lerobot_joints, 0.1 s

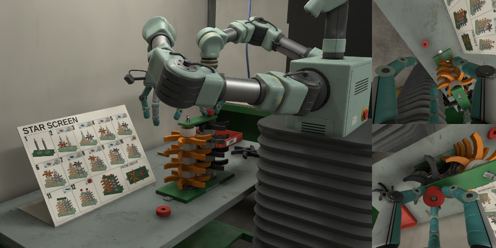R joints 116 -4 -99 90 -93 96 -157, 401 116 1039, 0 0 -100, 79 61 0, 38, tips 0 -27 146, 23 13 146, -23 14 146. L joints 110 71 -84 113 -129 141 -9, 387 389 1069, 0 0 -100, 100 0 0, 85, tips 0 51 147, 44 -25 147, -44 -25 147. Torso joints 330. Base. Camera -349 1234 1331, 59 -77 -25, -80 -61 1
{"right_j1.pos": 116.1, "right_j2.pos": -3.6, "right_j3.pos": -98.5, "right_j4.pos": 90.1, "right_j5.pos": -92.9, "right_j6.pos": 96.4, "right_j7.pos": -157.5, "right_grip.pos": 27, "right_thumb_x.pos": 0.0, "right_thumb_y.pos": -27.2, "right_thumb_z.pos": 145.9, "right_index_x.pos": 22.8, "right_index_y.pos": 12.6, "right_index_z.pos": 146.0, "right_middle_x.pos": -23.2, "right_middle_y.pos": 14.5, "right_middle_z.pos": 146.3, "left_j1.pos": 109.8, "left_j2.pos": 70.6, "left_j3.pos": -84.2, "left_j4.pos": 113.1, "left_j5.pos": -128.7, "left_j6.pos": 141.1, "left_j7.pos": -9.1, "left_grip.pos": 60, "left_thumb_x.pos": 0.0, "left_thumb_y.pos": 50.9, "left_thumb_z.pos": 146.6, "left_index_x.pos": 43.7, "left_index_y.pos": -25.1, "left_index_z.pos": 146.8, "left_middle_x.pos": -43.5, "left_middle_y.pos": -25.1, "left_middle_z.pos": 146.7, "t1.pos": 329.8, "forward.pos": 0.0, "left.pos": 0.0, "turn_left.pos": 0.0}

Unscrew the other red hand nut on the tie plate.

{"right_j1.pos": 115.2, "right_j2.pos": -3.4, "right_j3.pos": -97.5, "right_j4.pos": 90.1, "right_j5.pos": -94.4, "right_j6.pos": 97.8, "right_j7.pos": -125.8, "right_grip.pos": 29, "right_thumb_x.pos": 0.0, "right_thumb_y.pos": -29.7, "right_thumb_z.pos": 145.9, "right_index_x.pos": 23.8, "right_index_y.pos": 14.5, "right_index_z.pos": 146.0, "right_middle_x.pos": -25.7, "right_middle_y.pos": 15.4, "right_middle_z.pos": 146.3, "left_j1.pos": 109.7, "left_j2.pos": 70.6, "left_j3.pos": -84.2, "left_j4.pos": 113.1, "left_j5.pos": -128.7, "left_j6.pos": 141.0, "left_j7.pos": -9.1, "left_grip.pos": 60, "left_thumb_x.pos": 0.0, "left_thumb_y.pos": 51.5, "left_thumb_z.pos": 146.6, "left_index_x.pos": 44.1, "left_index_y.pos": -25.2, "left_index_z.pos": 146.8, "left_middle_x.pos": -43.9, "left_middle_y.pos": -25.2, "left_middle_z.pos": 146.8, "t1.pos": 330.2, "forward.pos": 0.1, "left.pos": 0.2, "turn_left.pos": 0.0}
